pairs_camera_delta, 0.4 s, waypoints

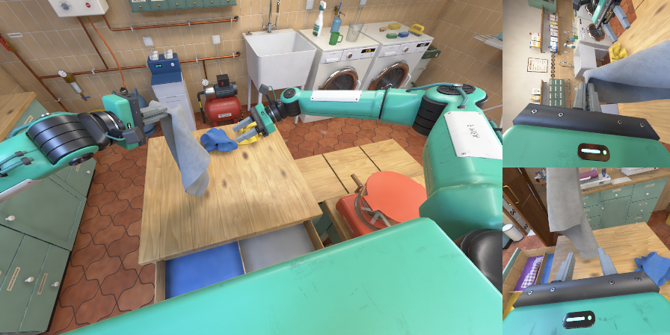R -46 -118 667, -87 46 17, -28 -75 60, 46. L -233 -145 498, 46 -46 76, -14 80 58, 4. Base. Camera 1555, 0 -62 -78

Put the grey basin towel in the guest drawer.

R: position x=+0 y=+0 z=+0 | L: position x=+0 y=+1 z=-1 rotation rx=-0.2 ry=+3.9 rz=+5.5 grip=-4 | base forward=+0 left=+0 turn_left=+0.0
